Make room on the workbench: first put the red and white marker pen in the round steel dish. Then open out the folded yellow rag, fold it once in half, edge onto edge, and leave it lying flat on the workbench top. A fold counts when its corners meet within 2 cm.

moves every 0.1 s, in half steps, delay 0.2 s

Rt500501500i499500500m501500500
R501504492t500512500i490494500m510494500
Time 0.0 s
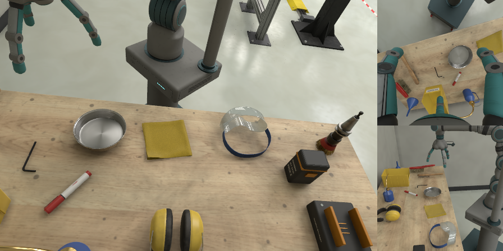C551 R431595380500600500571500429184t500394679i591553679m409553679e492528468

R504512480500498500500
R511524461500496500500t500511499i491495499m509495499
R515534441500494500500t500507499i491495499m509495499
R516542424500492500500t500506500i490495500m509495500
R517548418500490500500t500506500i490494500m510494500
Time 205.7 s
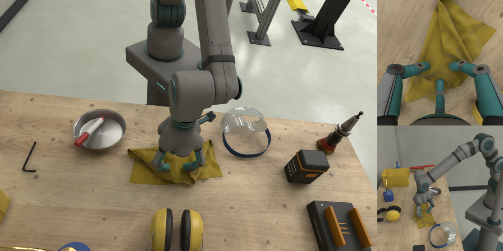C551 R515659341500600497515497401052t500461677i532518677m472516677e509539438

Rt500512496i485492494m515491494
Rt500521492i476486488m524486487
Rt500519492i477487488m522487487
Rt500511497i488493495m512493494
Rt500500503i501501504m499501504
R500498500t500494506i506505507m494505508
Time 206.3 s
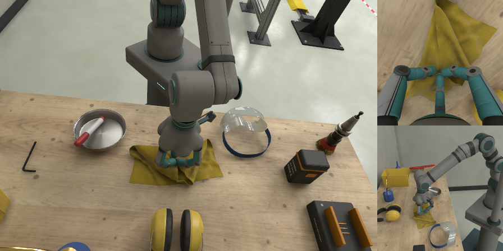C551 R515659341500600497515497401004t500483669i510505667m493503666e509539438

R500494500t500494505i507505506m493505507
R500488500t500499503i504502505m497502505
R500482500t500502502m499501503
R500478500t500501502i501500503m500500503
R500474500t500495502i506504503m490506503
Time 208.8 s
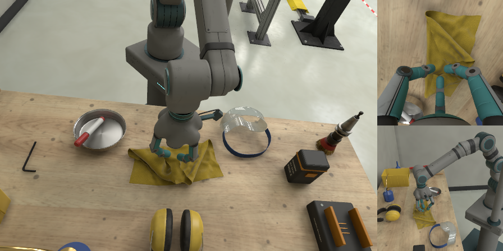C551 R514651345503600505481506402030t500474678i521512678m479512678e507538439

hold
R500510500
R500520500502498500500
R500526500
R500524500
hold
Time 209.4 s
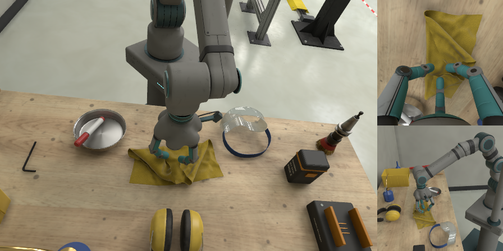C551 R514654345503600506482507402034t500473679i523513679m477513679e507539437

R500504500
hold
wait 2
R500502500
R500506500
R498508502
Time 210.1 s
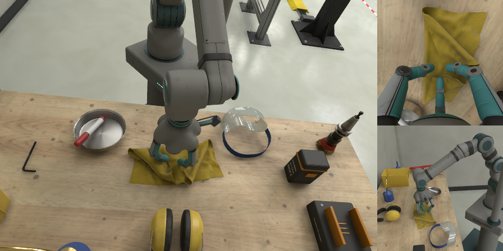C551 R514656344503600506482507402034t500473679i523513679m477513679e508539436

R500508500498502500500
R500508500
R500508502
R500510502
R500512502
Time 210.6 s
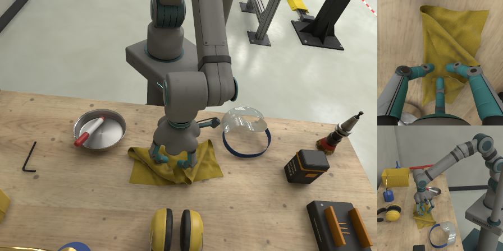C551 R514658344503600505481506402033t500473679i523513679m477513678e508540436

R500500500m499501501
R500498502
Ri501502501
Ri501501500m499501501
hold
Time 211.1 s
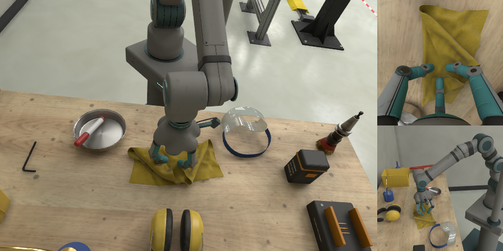C551 R514658344503600505481506402034t500473679i523513678m477513679e508540436

hold
Ri501501501
R500502502t500498500i503502501m496502501
R502502502i504502501
R504504504t500496500i506504501m493504501
R506504503i506503500m493504501
R506504503t500495500i508504500m490505501
R506504503i508504500
R504504504t500495500i509504501m490505501
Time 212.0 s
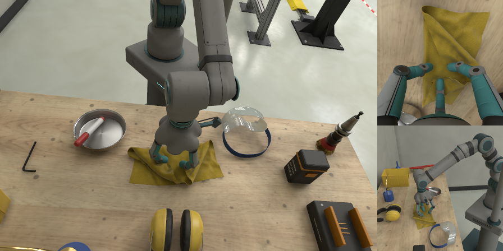C551 R515658345503600505481506402045t500468679i528517678m473516679e508539437

R504504504i507504501m491505501
R504504502t500495500i508504501m489505501
R504504502i506503500m490505501
R504504504t500495500i508504500m489505501
R506506503
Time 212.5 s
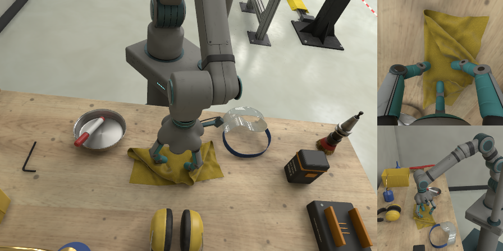C551 R516658345503600505481506402062t500462679i537521679m464521678e508539437

R506504503t500495500i507503500m490505501
R504504504
R504504502t500495500i506503501m490505502
R504504502i504502501
R504504504t500495500i505503501m490505502
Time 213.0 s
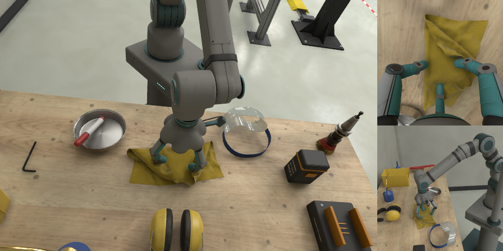C551 R518658346503600505481505402076t500455679i544525678m457524678e509539438

R504504504
R504504504t500495500i505503500m490505501
R504504504
R504504502t500495500i505503500m490505501
R504504502502500498500
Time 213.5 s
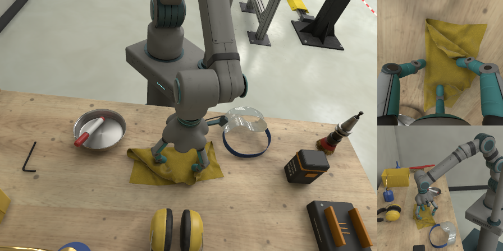C551 R519658347502600505481505402089t500449679i549528679m451528679e509539438

R504504504t500495500i505503500m491505501
R504504504
R504504504t500495500i505503500m491505500
R506506503m493505500
R504504502m494504500
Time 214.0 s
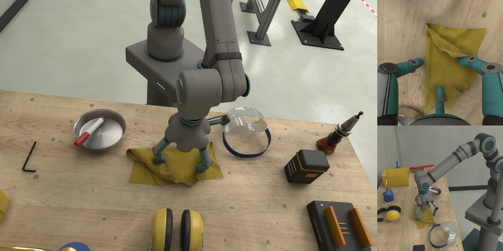C551 R521658347503600505481506402104t500442679i555532679m445532679e510539439

Ri501500500m497502501
R500504500i500499500m499501501
Ri499499500m500500501
Ri498499500m501500501
Ri497498500m502500501
Rm502499501
Rt500495500i502501500m498502500
R504504504
R506504503t500493500i505503500m496504500
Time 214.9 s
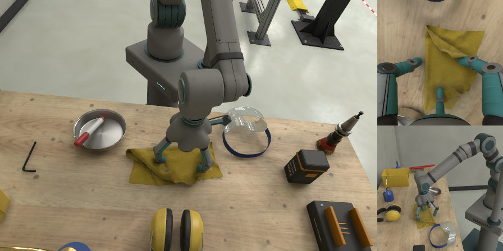C551 R521658347502600505481506402105t500440679i553531679m444532679e510539439

R506504503i504503500m496503500
R506504503t500495500i506504500m495503500
R506504503i506504500m496503500
R506504503t500495500i508504500m494504500
R506504502i507504500m495503501
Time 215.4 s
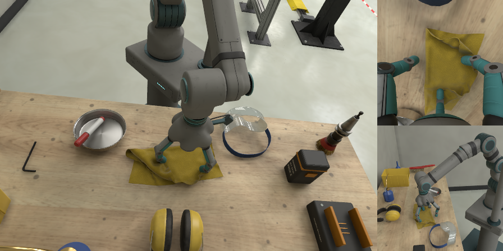C551 R523658348503600505481506402121t500431679i561535679m438536678e510539439

R506504502t500494500i508504500m494504501
R506504503t500496500m495504501
R506506503t500495500i507504500m493505500
R504506504i502501500
R504504504t500495500i502501500m493505500
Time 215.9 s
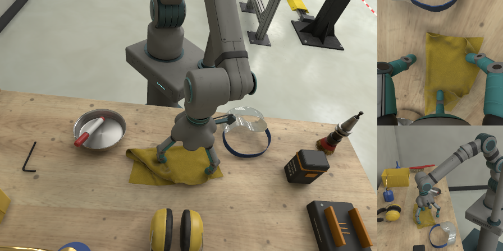C551 R525658348502600505481505402136t500424679i569540679m432539679e511538439

R506504503i499500500m494504500
R506504503t500495500i502501500m492505500
R506504503t500496500
Rt500495500i504502500m493504499
R504504502t500496500
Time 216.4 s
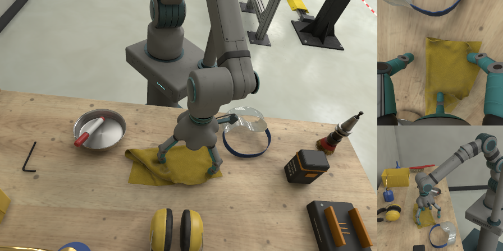C551 R526658349502600505481506402149t500418679i572541679m424544679e511538440

R506504503t500495500i505502500m495503499
R506504503i504502500
R504504504t500495500i506504500m496502500
R504504504i504503500
R506504503t500495500i506503500m496502500
